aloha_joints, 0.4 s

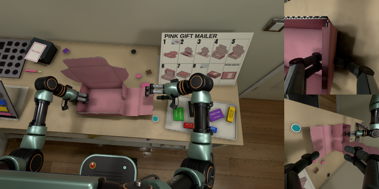R joints 12 37 93 85 -98 -79, 466 -272 181, 0 72 -69, -1 69 72, 59, tips 0 -38 137, 12 38 138, -12 38 138. L joints 9 -8 87 20 -96 -87, 465 81 20, -1 -46 -89, 0 89 -46, 6, tips 0 13 129, 12 -11 129, -12 -11 129. Torso joints 766. Base. Camera 165 -245 1004, 34 2 -94, 7 -100 0
[0.154, -0.136, 1.521, 0.342, -1.669, -1.517, 0.05, 0.000, 0.013, 0.129, 0.012, -0.011, 0.129, -0.012, -0.011, 0.129, 0.204, 0.650, 1.617, 1.476, -1.714, -1.382, 0.47, 0.000, -0.038, 0.137, 0.012, 0.038, 0.138, -0.012, 0.038, 0.138, 0.766, 0.000, 0.000, 0.000]

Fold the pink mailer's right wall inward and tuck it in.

[0.155, -0.106, 1.498, 0.420, -1.649, -1.521, 0.00, 0.000, -0.001, 0.122, 0.012, -0.001, 0.125, -0.012, -0.003, 0.127, 0.199, 0.637, 1.578, 1.456, -1.707, -1.426, 0.48, 0.000, -0.039, 0.138, 0.012, 0.038, 0.138, -0.012, 0.038, 0.138, 0.766, 0.000, 0.000, 0.000]
